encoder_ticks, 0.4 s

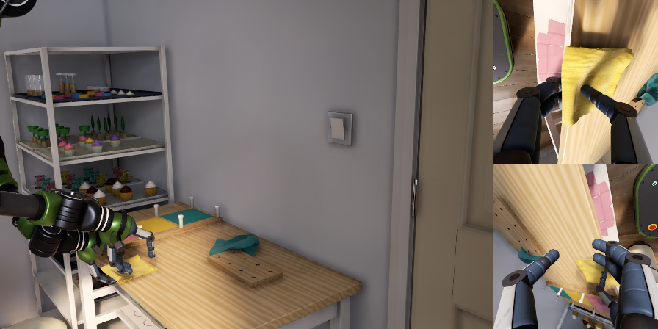R joints -20 -37 106 -81 -26 -74, 346 -188 882, 47 9 -88, -85 32 -43, 50, tips 0 -34 145, 12 33 146, -12 33 146. L joints -71 -7 65 -83 -66 -62, 344 -18 786, 53 2 -85, 85 4 53, 12, tips 0 16 144, 12 -13 145, -12 -14 145. Torso joints 788. Base. Camera -134 -1303 1383, 59 78 -21, 80 -60 -3
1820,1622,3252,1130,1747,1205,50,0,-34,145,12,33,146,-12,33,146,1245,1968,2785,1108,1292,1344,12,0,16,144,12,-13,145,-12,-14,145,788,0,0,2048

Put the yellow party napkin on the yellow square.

1820,1622,3252,1131,1747,1204,50,0,-34,146,12,33,147,-12,34,146,1242,1968,2786,1109,1289,1345,13,0,16,145,12,-15,146,-12,-16,146,787,0,0,2048
